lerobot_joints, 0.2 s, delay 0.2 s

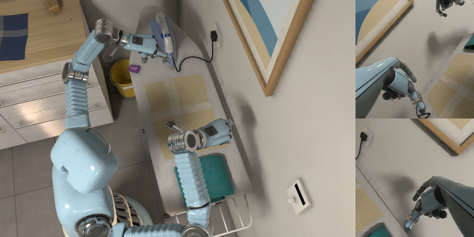R joints 102 41 -42 103 63 -98 57, 553 47 1165, 1 0 -100, 95 32 0, 39, tips 16 42 128, 16 125 127, 7 69 82, -9 63 72, -21 61 62. L joints 3 81 60 106 95 -92 -7, 417 439 1151, 11 9 -99, -95 32 -8, 38, tips 16 -42 128, 16 -125 127, 7 -69 81, -9 -63 73, -20 -61 63. Torso joints 310. Camera 289 -427 2337, 11 44 -89, 97 -26 -1
{"right_j1.pos": 102.4, "right_j2.pos": 41.3, "right_j3.pos": -42.0, "right_j4.pos": 103.3, "right_j5.pos": 63.1, "right_j6.pos": -98.1, "right_j7.pos": 56.9, "right_grip.pos": 36, "right_thumb_x.pos": 16.3, "right_thumb_y.pos": 42.0, "right_thumb_z.pos": 127.7, "right_index_x.pos": 16.5, "right_index_y.pos": 125.3, "right_index_z.pos": 127.2, "right_middle_x.pos": 7.1, "right_middle_y.pos": 69.0, "right_middle_z.pos": 81.7, "right_ring_x.pos": -9.5, "right_ring_y.pos": 63.2, "right_ring_z.pos": 72.1, "right_little_x.pos": -20.7, "right_little_y.pos": 61.0, "right_little_z.pos": 62.5, "left_j1.pos": 3.3, "left_j2.pos": 81.3, "left_j3.pos": 60.2, "left_j4.pos": 105.8, "left_j5.pos": 95.4, "left_j6.pos": -91.8, "left_j7.pos": -7.0, "left_grip.pos": 36, "left_thumb_x.pos": 16.2, "left_thumb_y.pos": -42.2, "left_thumb_z.pos": 127.7, "left_index_x.pos": 16.4, "left_index_y.pos": -125.3, "left_index_z.pos": 127.2, "left_middle_x.pos": 6.9, "left_middle_y.pos": -69.0, "left_middle_z.pos": 81.4, "left_ring_x.pos": -9.4, "left_ring_y.pos": -62.5, "left_ring_z.pos": 72.5, "left_little_x.pos": -20.4, "left_little_y.pos": -60.8, "left_little_z.pos": 62.7, "t1.pos": 310.5}

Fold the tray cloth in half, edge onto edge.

{"right_j1.pos": 98.3, "right_j2.pos": 37.2, "right_j3.pos": -41.5, "right_j4.pos": 107.6, "right_j5.pos": 65.2, "right_j6.pos": -90.9, "right_j7.pos": 50.8, "right_grip.pos": 19, "right_thumb_x.pos": 16.5, "right_thumb_y.pos": 57.9, "right_thumb_z.pos": 126.9, "right_index_x.pos": 16.5, "right_index_y.pos": 118.9, "right_index_z.pos": 127.2, "right_middle_x.pos": 7.3, "right_middle_y.pos": 69.2, "right_middle_z.pos": 81.5, "right_ring_x.pos": -9.9, "right_ring_y.pos": 63.0, "right_ring_z.pos": 71.5, "right_little_x.pos": -20.0, "right_little_y.pos": 61.1, "right_little_z.pos": 62.4, "left_j1.pos": 8.4, "left_j2.pos": 78.8, "left_j3.pos": 47.8, "left_j4.pos": 104.3, "left_j5.pos": 99.9, "left_j6.pos": -82.7, "left_j7.pos": -24.2, "left_grip.pos": 18, "left_thumb_x.pos": 16.4, "left_thumb_y.pos": -58.4, "left_thumb_z.pos": 126.8, "left_index_x.pos": 16.4, "left_index_y.pos": -118.8, "left_index_z.pos": 127.2, "left_middle_x.pos": 6.9, "left_middle_y.pos": -68.5, "left_middle_z.pos": 81.8, "left_ring_x.pos": -9.6, "left_ring_y.pos": -62.7, "left_ring_z.pos": 71.8, "left_little_x.pos": -20.1, "left_little_y.pos": -61.1, "left_little_z.pos": 63.1, "t1.pos": 310.0}
